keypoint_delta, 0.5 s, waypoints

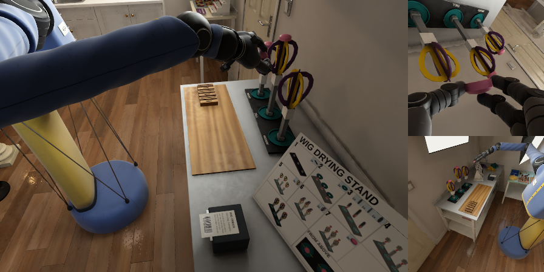R 183 313 732, 56 41 72, -46 -57 68, 27, tips 0 -27 176, 15 32 178, -15 13 174. Base. Camera 1556, -2 68 74, 100 2 0

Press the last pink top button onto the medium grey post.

R613507532513469505515503487t500516495i500473491m500501500 B499500500
